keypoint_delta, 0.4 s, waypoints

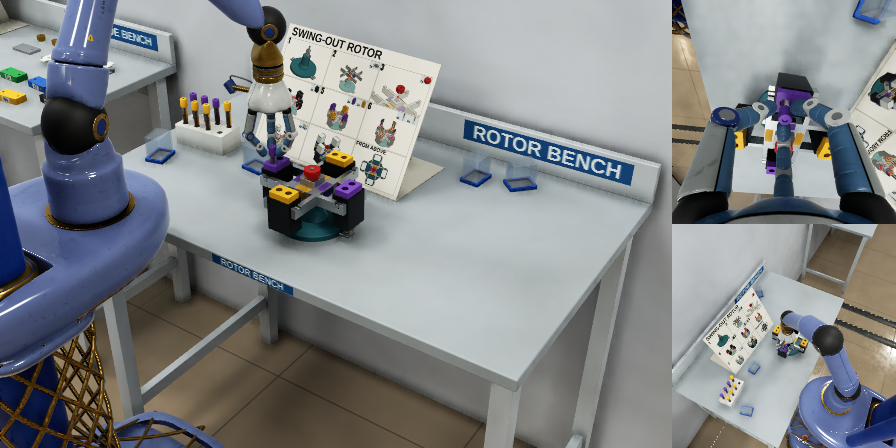R -134 793 1552, -1 100 0, 84 1 54, 20, tips 0 -18 146, 15 9 147, -16 9 146. Base. Camera 943, 0 53 85, 100 1 0

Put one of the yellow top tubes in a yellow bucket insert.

R499485502495500499503500503t500499500i502502500m499500500 B500500500
